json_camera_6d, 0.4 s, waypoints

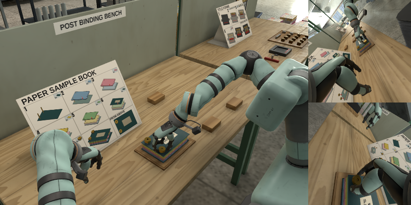R 30 168 931, 0 83 56, -98 10 -15, 18, tips 11 18 105, 13 61 106, 5 36 59. L -178 204 746, -1 83 55, -44 49 -75, 29, tips 12 -11 105, 13 -67 105, 5 -37 62. Base. Camera 711, 1 -84 -55
{"right": {"position": [0.030, 0.168, 0.931], "rotation": [0.181, 0.550, -0.815, -0.983, 0.099, -0.151], "gripper": 0.018, "thumb": [0.011, 0.018, 0.105], "index": [0.013, 0.061, 0.106], "middle": [0.005, 0.036, 0.059]}, "left": {"position": [-0.178, 0.204, 0.746], "rotation": [0.897, 0.253, -0.363, -0.442, 0.493, -0.749], "gripper": 0.029, "thumb": [0.012, -0.011, 0.105], "index": [0.013, -0.067, 0.105], "middle": [0.005, -0.037, 0.062]}, "base": [0.000, 0.000, 0.000]}

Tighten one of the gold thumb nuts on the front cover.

{"right": {"position": [0.028, 0.168, 0.931], "rotation": [0.852, 0.299, -0.431, -0.524, 0.469, -0.711], "gripper": 0.018, "thumb": [0.012, 0.018, 0.105], "index": [0.013, 0.061, 0.106], "middle": [0.006, 0.036, 0.063]}, "left": {"position": [-0.178, 0.204, 0.746], "rotation": [0.897, 0.252, -0.364, -0.442, 0.493, -0.749], "gripper": 0.029, "thumb": [0.012, -0.011, 0.105], "index": [0.013, -0.067, 0.105], "middle": [0.005, -0.037, 0.061]}, "base": [0.000, 0.000, 0.000]}
